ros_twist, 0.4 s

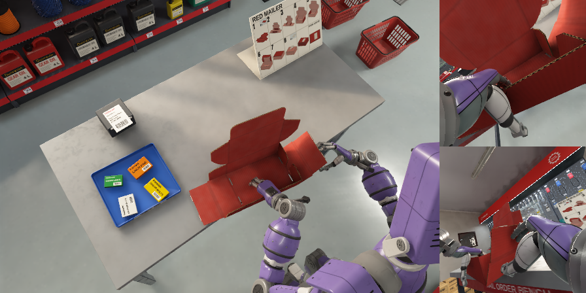R 405 -193 76, 18 96 -22, 78 0 63, 64, tips 15 7 124, 22 86 126, 4 86 125, -12 87 122. L 433 58 10, 11 0 -99, -99 6 -11, 96, tips 16 8 123, 21 -106 124, 4 -107 125, -13 -107 122. Base. Camera 266 486 1235, 32 -29 -90, -58 -81 6

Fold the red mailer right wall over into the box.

right_twist: {linear: {x: 0.008, y: 0.017, z: 0.014}, angular: {x: -0.08, y: -0.18, z: 0.05}}
right_gripper: {position: 0.064}
right_thumb: {thumb_x: 0.000, thumb_y: 0.000, thumb_z: 0.000}
right_index: {index_x: -0.001, index_y: 0.000, index_z: -0.003}
right_middle: {middle_x: 0.000, middle_y: 0.000, middle_z: 0.000}
right_ring: {ring_x: 0.000, ring_y: 0.000, ring_z: 0.000}
left_twist: {linear: {x: 0.000, y: 0.000, z: 0.000}, angular: {x: 0.00, y: 0.00, z: 0.00}}
left_gripper: {position: 0.084}
left_thumb: {thumb_x: 0.000, thumb_y: 0.000, thumb_z: 0.000}
left_index: {index_x: 0.000, index_y: 0.000, index_z: 0.000}
left_middle: {middle_x: 0.000, middle_y: 0.000, middle_z: 0.000}
left_ring: {ring_x: 0.000, ring_y: 0.000, ring_z: 0.000}
cmd_vel: {linear: {x: 0.000, y: 0.000}, angular: {z: 0.000}}
